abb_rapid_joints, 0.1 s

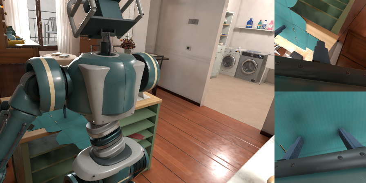R joints 54 12 -64 60 51 -86 -136, 538 -88 15, 0 0 -100, -4 -100 0, 95. L joints -9 34 -6 129 39 -75 32, 391 214 91, 48 -33 -81, 0 93 -37, 0. Torso joints 455. Base. Camera -579 383 663, 69 -63 -36, -65 -76 10
T_ROB_R: MoveAbsJ [54.1,11.7,-64.0,59.9,51.4,-85.8,-136.3], vmax, fine, tool0;
T_ROB_R: g_MoveTo 94.7;
T_ROB_L: MoveAbsJ [-8.8,33.7,-6.2,128.8,39.0,-75.3,32.3], vmax, fine, tool0;
T_ROB_L: g_MoveTo 0.0;
Set_torso [454.6];
Set_base [0.0,0.0,0.0];

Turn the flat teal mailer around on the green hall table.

T_ROB_R: MoveAbsJ [53.1,10.7,-63.0,59.7,49.8,-85.9,-127.7], vmax, fine, tool0;
T_ROB_R: g_MoveTo 95.0;
T_ROB_L: MoveAbsJ [-8.7,33.7,-6.2,128.7,39.1,-75.3,32.2], vmax, fine, tool0;
